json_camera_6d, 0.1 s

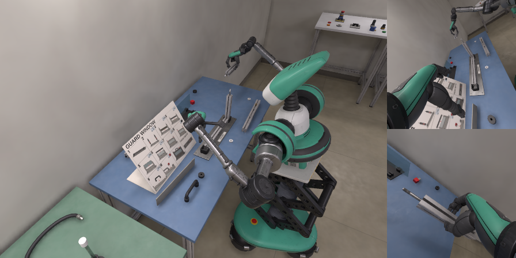R 274 -435 1697, 1 75 66, -87 -32 37, 25, tips 15 26 124, 24 66 125, 6 66 126, -10 42 56, -22 42 51. L 36 1 1099, 5 57 82, -10 82 -56, 96, tips 15 12 123, 21 -106 124, 4 -106 125, -13 -107 122, -28 -104 102. Base. Camera 1791, -1 -76 -65
{"right": {"position": [0.274, -0.435, 1.697], "rotation": [-0.490, 0.577, -0.653, -0.872, -0.317, 0.374], "gripper": 0.025, "thumb": [0.015, 0.026, 0.124], "index": [0.024, 0.066, 0.125], "middle": [0.006, 0.066, 0.126], "ring": [-0.010, 0.042, 0.056], "little": [-0.022, 0.042, 0.051]}, "left": {"position": [0.036, 0.001, 1.099], "rotation": [0.994, 0.054, -0.093, -0.097, 0.823, -0.560], "gripper": 0.096, "thumb": [0.015, 0.012, 0.123], "index": [0.021, -0.106, 0.124], "middle": [0.004, -0.106, 0.125], "ring": [-0.013, -0.107, 0.122], "little": [-0.028, -0.104, 0.102]}, "base": [0.000, 0.000, 0.000]}

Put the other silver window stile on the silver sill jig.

{"right": {"position": [0.283, -0.428, 1.632], "rotation": [-0.489, 0.575, -0.656, -0.872, -0.312, 0.377], "gripper": 0.010, "thumb": [0.017, 0.045, 0.119], "index": [0.023, 0.058, 0.123], "middle": [0.006, 0.058, 0.122], "ring": [-0.011, 0.042, 0.056], "little": [-0.022, 0.042, 0.051]}, "left": {"position": [0.036, 0.001, 1.099], "rotation": [0.994, 0.054, -0.093, -0.097, 0.824, -0.559], "gripper": 0.096, "thumb": [0.015, 0.012, 0.123], "index": [0.021, -0.106, 0.124], "middle": [0.004, -0.106, 0.125], "ring": [-0.012, -0.107, 0.122], "little": [-0.028, -0.104, 0.102]}, "base": [0.000, 0.000, 0.000]}
